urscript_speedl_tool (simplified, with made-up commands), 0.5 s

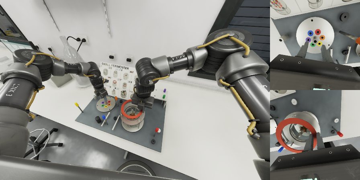R 42 478 294, 0 100 0, 95 0 -31, 13. L -260 592 472, 0 100 0, 76 0 -65, 44. Base. Camera 682, 0 72 70, 100 0 0

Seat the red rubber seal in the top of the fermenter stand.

right: speedl(in_tool([-0.001, -0.004, 0.011, 0.00, 0.00, 0.00]), a=5)
right: rq_move(255)
left: speedl(in_tool([0.000, 0.000, 0.000, 0.00, 0.00, 0.00]), a=5)
left: rq_move(153)
set_base([0.000, 0.000, 0.000])
